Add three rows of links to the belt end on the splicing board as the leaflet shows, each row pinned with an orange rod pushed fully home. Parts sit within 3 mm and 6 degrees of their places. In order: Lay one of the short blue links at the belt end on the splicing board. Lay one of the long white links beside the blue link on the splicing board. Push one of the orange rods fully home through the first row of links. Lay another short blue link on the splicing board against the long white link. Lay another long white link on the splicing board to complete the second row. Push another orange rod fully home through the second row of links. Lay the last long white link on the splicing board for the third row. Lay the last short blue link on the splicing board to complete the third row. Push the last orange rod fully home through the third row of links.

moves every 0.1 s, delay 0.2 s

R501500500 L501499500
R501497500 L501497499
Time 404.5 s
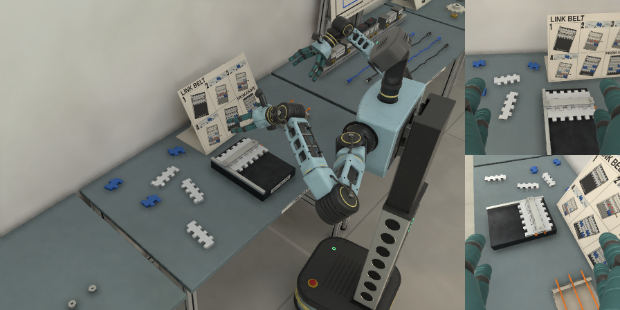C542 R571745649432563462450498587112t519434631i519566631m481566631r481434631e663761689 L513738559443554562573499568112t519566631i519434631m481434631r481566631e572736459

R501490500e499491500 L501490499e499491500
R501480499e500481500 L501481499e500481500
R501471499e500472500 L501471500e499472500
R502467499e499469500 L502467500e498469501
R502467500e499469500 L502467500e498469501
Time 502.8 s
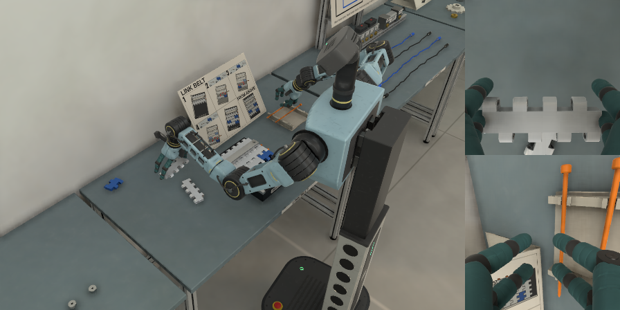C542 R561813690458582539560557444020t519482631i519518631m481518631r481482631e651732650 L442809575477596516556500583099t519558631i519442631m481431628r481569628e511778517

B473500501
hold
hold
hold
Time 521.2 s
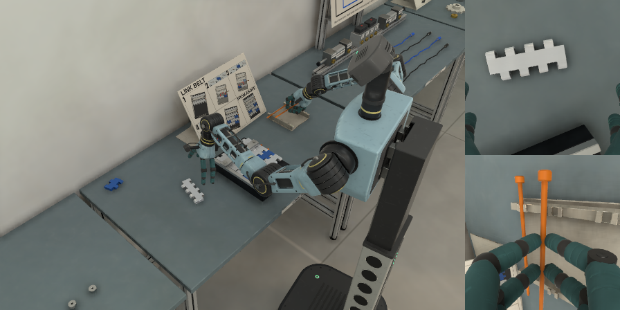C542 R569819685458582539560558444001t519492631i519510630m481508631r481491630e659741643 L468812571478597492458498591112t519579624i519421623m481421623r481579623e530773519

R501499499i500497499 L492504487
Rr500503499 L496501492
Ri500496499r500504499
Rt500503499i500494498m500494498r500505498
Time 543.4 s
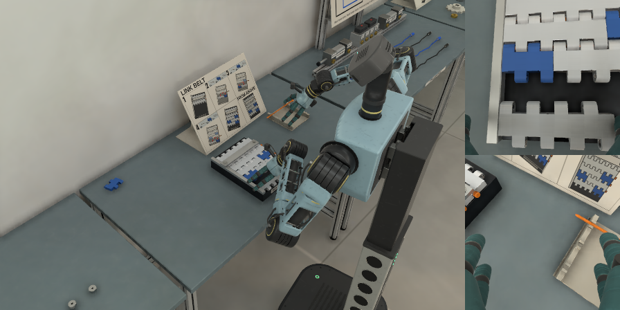C542 R561803653439579509514500599112t519434631i519566631m481566631r481434631e665732641 L532817568458586528568510572112t519583620i519417620m481417620r481584620e541793481

L514498497e502501503
L521496493e504502502
L526494490e506503500
L528494488e509503499
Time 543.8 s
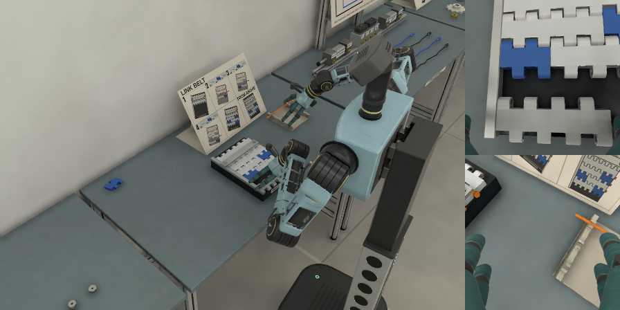C542 R561803653439579509514500599112t519434631i519566631m481566631r481434631e665732641 L535817568457586528568510572112t519583620i519417620m481417620r481583620e542793481

L525495490500499500500
L519496491
L512498494
hold
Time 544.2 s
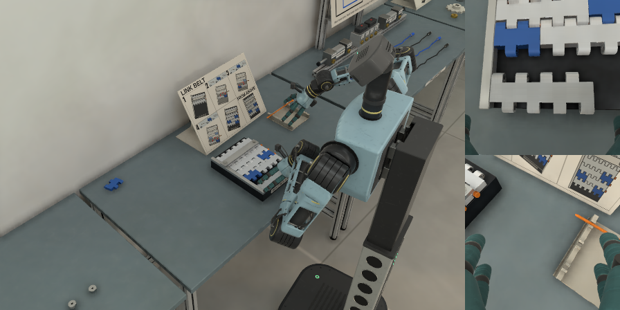C542 R561803653439579509514500599112t519434631i519566631m481566631r481434631e665732641 L543815565457586528568510573112t519583620i519417620m481417620r481583620e544794481

hold
L501499499
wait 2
Lt500491506i500510507m500510507r500490507
Lt500488507i500513508m500512508r500487508
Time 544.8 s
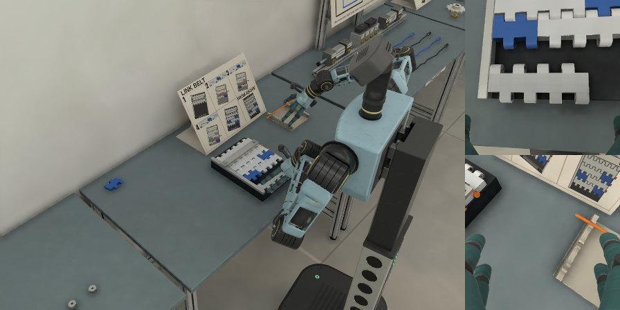C542 R561803653439579509514500599112t519434631i519566631m481566631r481434631e665732641 L545815564457586527568510573112t519583620i519417620m481417620r481583620e545794481

Lt500489507m500511507
Lt500488506i500513506m500513506r500487506
Lt500490504i500511504m500513504r500489504
Lt500490503i500509503m500511503r500490503
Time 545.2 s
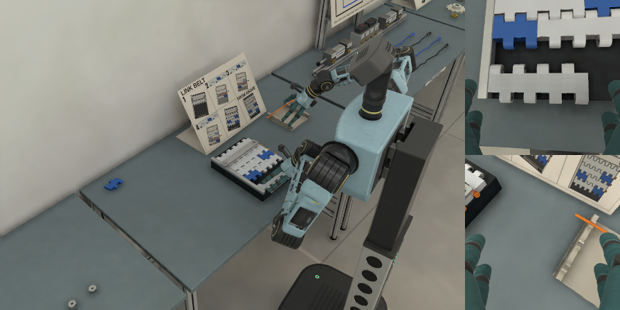C542 R561803653439579509514500599112t519434631i519566631m481566631r481434631e665732641 L545815564457586527568510573112t519572628i519428628m481427627r481572627e545794481

Lt500487501i500513501m500512501r500488501
Lt500487501i500513501m500514501r500486501
Lt500488500i500512500m500513500r500487500
Lt500498500i500504501m500505501r500495501
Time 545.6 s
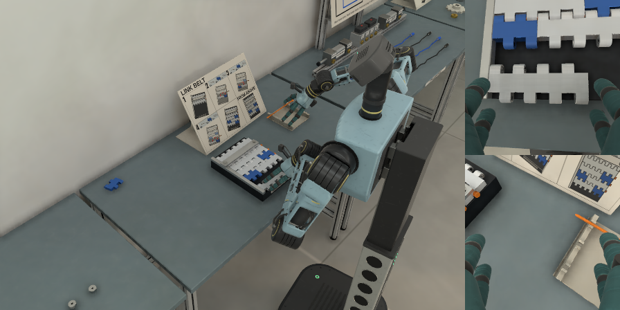C542 R561803653439579509514500599112t519434631i519566631m481566631r481434631e665732641 L545815564457586528568510573100t519557631i519441631m481441631r481559631e545794481

Lt500489500i500517501m500517501r500483501
Lt500499500i500503500m500503500r500497500
Lt500487500i500519500m500519500r500481500
Lt500502500i500496499m500496499r500504499
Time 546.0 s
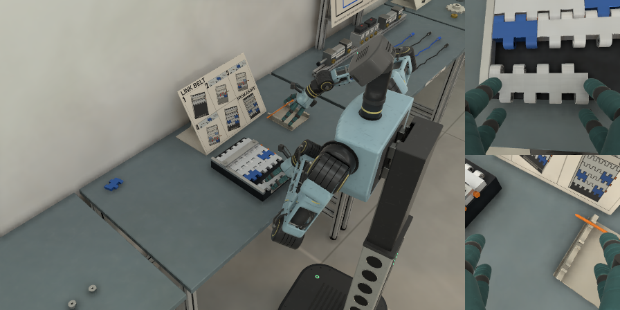C542 R561803653439579509514500599112t519434631i519566631m481566631r481434631e665732641 L545815564457586528568510573077t519547632i519454632m481455632r481546632e545794481

hold
L500501499501500499500
L500502498502500498500
L500503498503500497500
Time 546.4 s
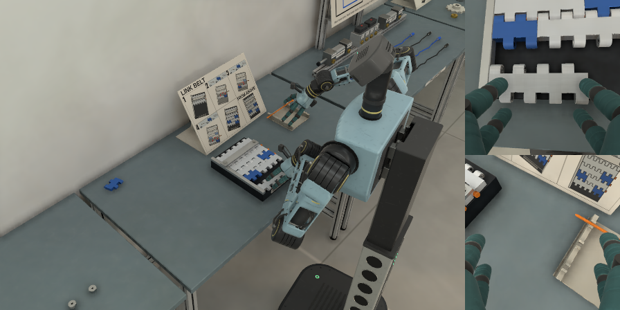C542 R561803653439579509514500599112t519434631i519566631m481566631r481434631e665732641 L545815564457586528568510573075t519546632i519455632m481456631r481544631e545794481

L499503498504500497500
L499503498504500496500
L499503498504500496500
L499503499504500497500
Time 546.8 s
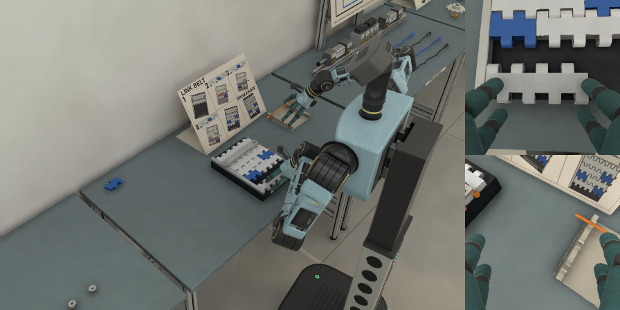C542 R561803653439579509514500599112t519434631i519566631m481566631r481434631e665732641 L545816564460586530568506573079t519547632i519452631m481453631r481547631e546794479

L497503501503500498500
L493502504
L489501507501500499500
L487500510
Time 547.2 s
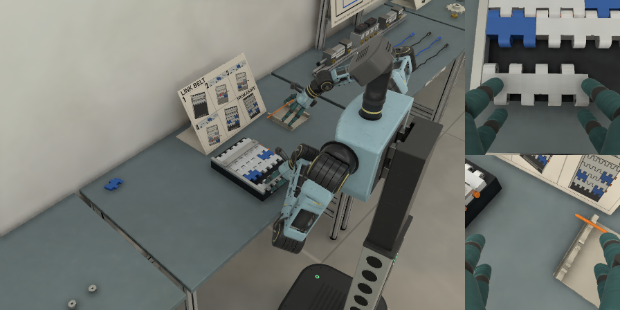C542 R561803653439579509514500599112t519434631i519566631m481566631r481434631e665732641 L544817565463587533568501573079t519547632i519452631m481453631r481547631e546794476

L487499510e493498508
L489499508
L492499506
hold
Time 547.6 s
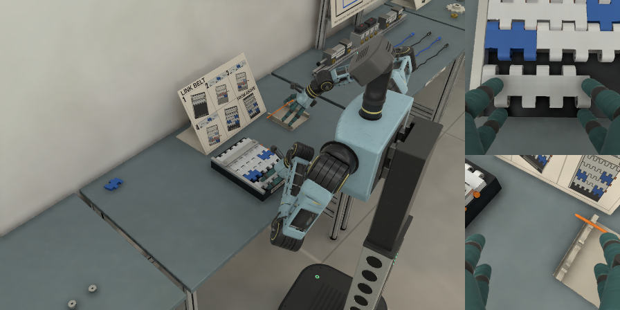C542 R561803653439579509514500599112t519434631i519566631m481566631r481434631e665732641 L540817568463587534568500573079t519547632i519452631m481453631r481547631e544794478

hold
hold
hold
L498500500
L496500502
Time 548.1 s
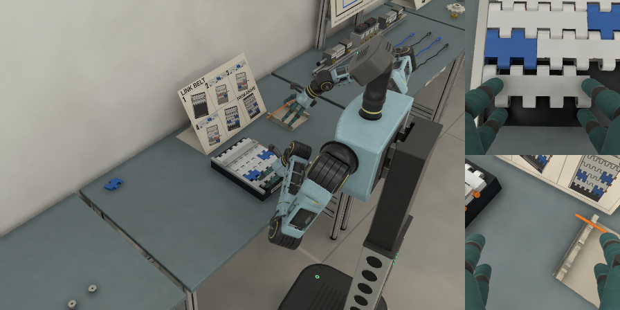C542 R561803653439579509514500599112t519434631i519566631m481566631r481434631e665732641 L539817569463587534568500573079t519547632i519452631m481453631r481547631e543793480

L495500503
L495500503
hold
hold
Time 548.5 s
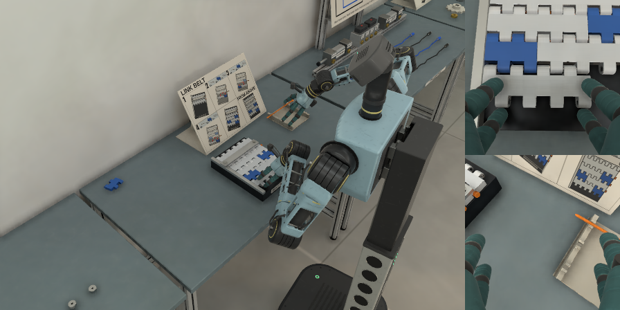C542 R561803653439579509514500599112t519434631i519566631m481566631r481434631e665732641 L537817570463587534568500573079t519547632i519452631m481453631r481547631e543793480

L499499499
hold
hold
R501499500498504499500t500512500i500488500m500487500r500512500 L504496495m500499500
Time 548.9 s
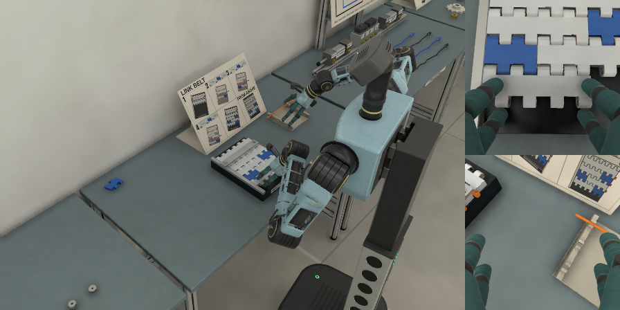C542 R561803653439579509514500599112t519434631i519566631m481566631r481434631e665732641 L537817570463587534568500573079t519547632i519452631m481453631r481548631e543793480

R502499500497508499500 L508491491
R503499501495512498500t500511500i500489500m500488500 L508482489
R504499501494516498500t500511499i500490499m500489499r500510499 L503474490
R504499502492519497500t500512500i500490500m500488500r500510500 L489474493501499501500e491496503
